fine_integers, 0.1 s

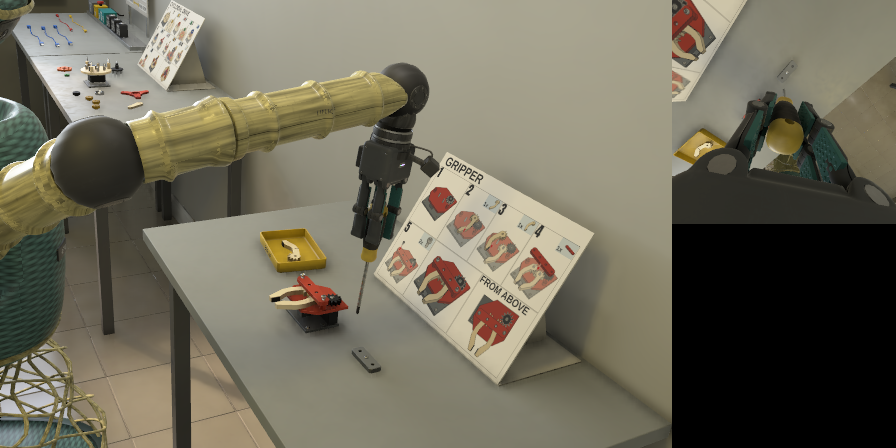R 795 -283 243, -11 -6 -99, -63 -77 12, 31. Base. Camera 626 -1440 769, 8 91 -41, 100 -6 7
79478,-28287,24262,28644,-10339,-1211,3062,0,0,0

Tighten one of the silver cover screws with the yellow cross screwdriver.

76090,-24017,25547,30652,-4022,-1038,0,-6,0,-4
